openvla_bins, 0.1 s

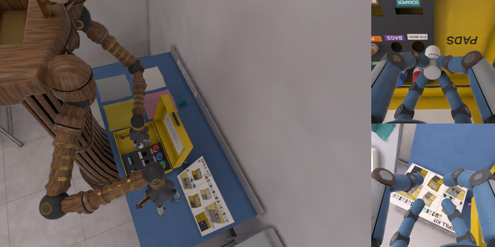R -101 369 1054, 6 65 76, 2 -76 65, 52, tips 0 -36 179, 35 0 178, 0 36 179, -36 0 179. L -307 122 1511, -12 48 87, -92 -38 8, 23, tips 0 21 178, 23 0 178, 0 -22 178, -20 0 179. Base. Camera 2392, 11 -49 -86

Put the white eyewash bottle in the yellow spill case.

128 128 128 128 128 128 67 128 128 128 128 128 128 128 128 128 128 128 128 132 139 131 128 128 128 11 128 128 128 128 128 128 128 128 128 128 128 128 128 128 128
